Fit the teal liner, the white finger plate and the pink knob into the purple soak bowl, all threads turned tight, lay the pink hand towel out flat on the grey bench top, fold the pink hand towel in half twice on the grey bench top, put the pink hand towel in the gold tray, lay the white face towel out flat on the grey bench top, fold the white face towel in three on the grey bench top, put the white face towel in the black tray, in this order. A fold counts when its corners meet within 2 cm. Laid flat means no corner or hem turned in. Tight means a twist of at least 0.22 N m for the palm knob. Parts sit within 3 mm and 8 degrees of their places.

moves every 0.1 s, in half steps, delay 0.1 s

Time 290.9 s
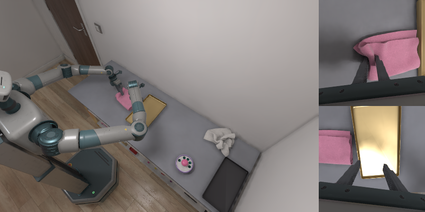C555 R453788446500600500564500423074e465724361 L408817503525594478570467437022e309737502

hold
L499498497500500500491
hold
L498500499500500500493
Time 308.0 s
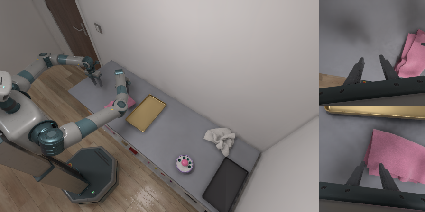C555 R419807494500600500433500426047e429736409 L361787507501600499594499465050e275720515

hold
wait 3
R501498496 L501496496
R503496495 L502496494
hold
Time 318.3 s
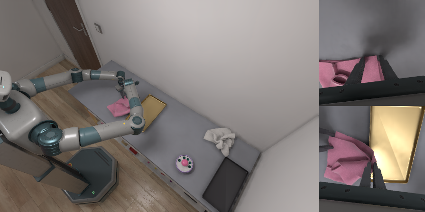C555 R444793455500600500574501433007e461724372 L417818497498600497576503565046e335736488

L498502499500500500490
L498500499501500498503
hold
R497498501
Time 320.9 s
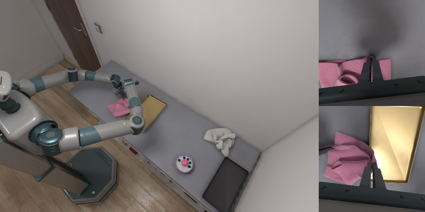C555 R444793456499600500574501433007e461724372 L414817493507600506575491565004e324739493

hold
hold
hold
R498498506501492498500 L495494504
R500498514502484497500 L493486510500498500500
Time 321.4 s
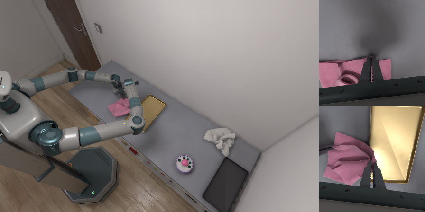C555 R444793456499600500574501433007e461724372 L414818493508600506575490565004e324739494

R503498524502474494500 L489474519
R504498529502468494500 L486466527501496498500
R504498532503464495500 L485460529503496499500
R506498533503462495500 L484460530503494499500
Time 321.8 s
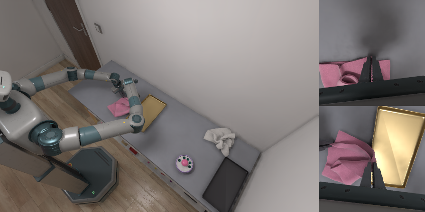C555 R444793460502600502584499445005e459723376 L412813497508599506574490566004e322737496

R506498533505462493500 L485460529
R507498536505460493500 L486462531500496500500
R504498537505462493500 L483468535500496500500
R502498536503462495500 L481476538503494499500
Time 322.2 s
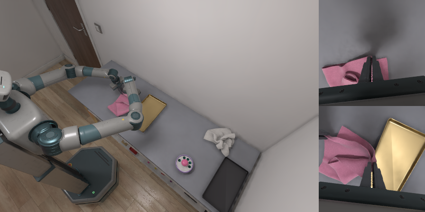C555 R446794466504600505594497466005e458722380 L410807502507599507573490568004e319733499

R498502535503462495500 L478484538
R494504533501462496500 L475488539504496498500
R490508532501462496500 L473492542501496498500
R487508533501462496500 L475494543501494498500
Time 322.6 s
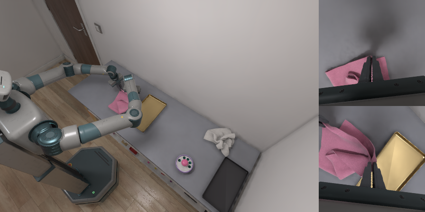C555 R446794472505600507599495488005e456721384 L406804509508599509571488570004e315732502

R488510531501460496500 L474496545501494498500
R487510530498460496500 L476496545502494497500
R487510530498462496500 L475496543
R485510529498462496500 L475496543502496497500
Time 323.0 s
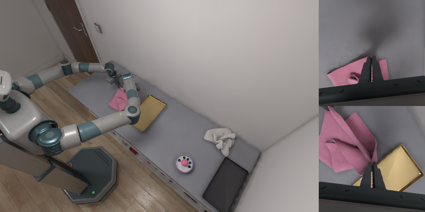C555 R444796478506600507599493512005e452721390 L402804517509599510568487572004e311731504

R487510530499462494500 L473498542
R487510530499462494500 L473498539501496498500
R487508530499462494500 L468502536
R488508531498462496500 L464506534
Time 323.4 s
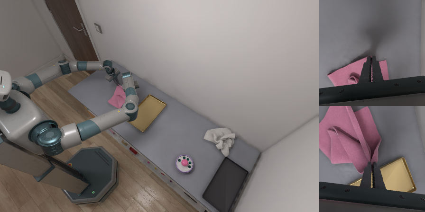C555 R441799484506599508593491535005e449721395 L398804524510599510567486573004e306731506

R487510530498462496500 L461510531
R481518531498462496500 L460512533
R467530538497464498500 L458514532
R453542543495466497500 L458512532
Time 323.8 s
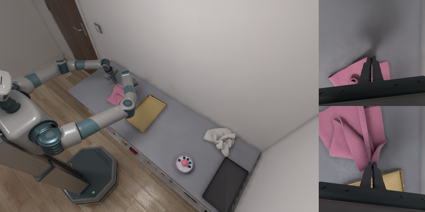C555 R438801490506599509583490556005e443722401 L393806530510599510567486573004e301731507

R446548546494470498500 L460512530
R446548543497472498500 L465510527
R453540536497478501500 L472506519
R465530527498484499500 L482502512
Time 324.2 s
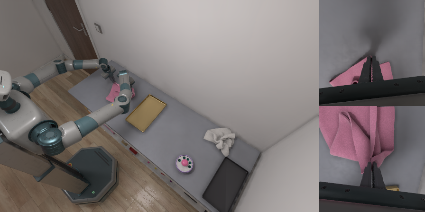C555 R429810499505600506571492570005e432725411 L386808535510599510566486573004e296732508

R480518515500490500500 L489500505
hold
hold
hold
